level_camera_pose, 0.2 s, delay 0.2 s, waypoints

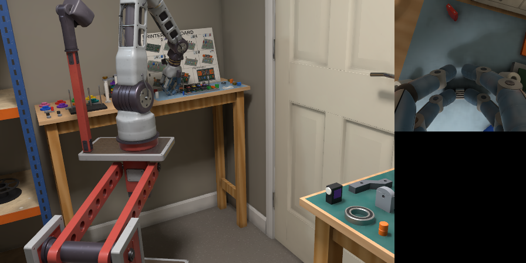R -166 399 1857, -26 92 30, 74 -1 68, 5, tips 18 -12 146, 18 10 147, -18 12 147, -18 -14 147. Base. Camera 1272, -2 32 95, 100 6 0
R459600714474592530574499568005t500500500i500500500m500500500r500500500 B500500500

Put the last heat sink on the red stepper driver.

R459600714474592530574499568000t500506500i500494499m500499499r500500499
